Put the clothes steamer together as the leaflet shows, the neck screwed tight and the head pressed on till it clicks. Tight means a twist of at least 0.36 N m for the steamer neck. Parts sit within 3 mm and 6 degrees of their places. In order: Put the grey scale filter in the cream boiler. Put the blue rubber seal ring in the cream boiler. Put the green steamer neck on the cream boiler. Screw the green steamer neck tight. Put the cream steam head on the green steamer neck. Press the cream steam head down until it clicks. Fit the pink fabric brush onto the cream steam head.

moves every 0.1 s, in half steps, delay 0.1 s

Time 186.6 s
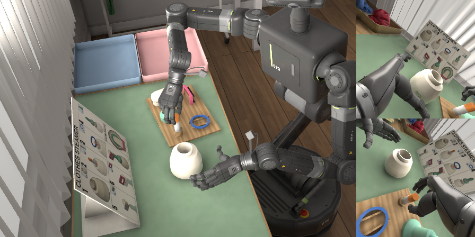C543 R471770541497600500452498413043t515518624i524576625m506576625r490540566l479539560e477721643 L494776489422530555558500581096t515536606i521370607m504370608r487369604l469375583e617795488

Rt500503500i500497500m500497500
Rt500505500i500495500m500495500
Rm500495500
Rt500504500i500496500m500495500
Rt500504500i500496500m500495500
Ri500496500m500495500
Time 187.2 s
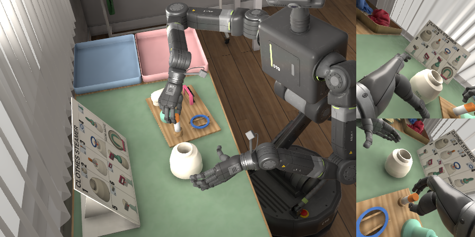C543 R471770541497600500452498413032t515523624i523570625m506569625r490540566l479539560e477721643 L494776489422530555558500581096t515536606i521370607m504370608r487369604l469375583e617795488

Rt500504500i500496500m500495500
Rt500504500i500496500m500495500
Rt500504500i500496500m500495500
Rt500504500i500496500m500495500
Rt500499500i500495500m500495500
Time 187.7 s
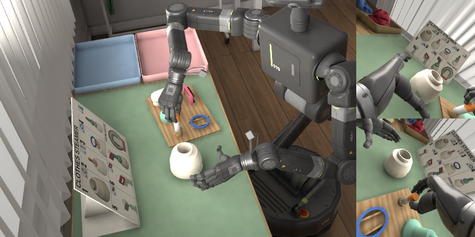C543 R471770541497600500452498413020t515528624i524564625m506562626r490540566l479539560e477721643 L494776489422530555558500581096t515536606i521370607m504370608r487369604l469375583e617795488

Ri500495500m500500499
Rt501506498i500499499m500498498
Rt501515497i499498499m500496498r500500498l500500498
Rt502518495i499496498m500493497r500500497l501500497
Rt501512497m500494498
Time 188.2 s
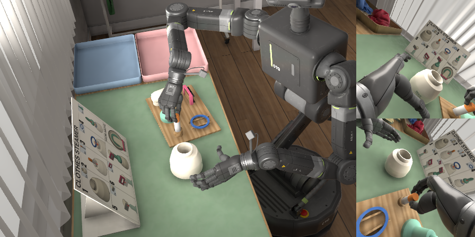C543 R471770541497600500452498413017t515530624i524563625m506561625r490540565l479539559e477721643 L494776489422530555558500581096t515536606i521370607m504370608r487369604l469375583e617795488

Rr500500497l501501497
Rm500493497r500500497
Ri499494498l500500498
Rt500512497r500500497l500500498
Rl500500498
Rt501513496i499494498m499493497r500501497l500501498
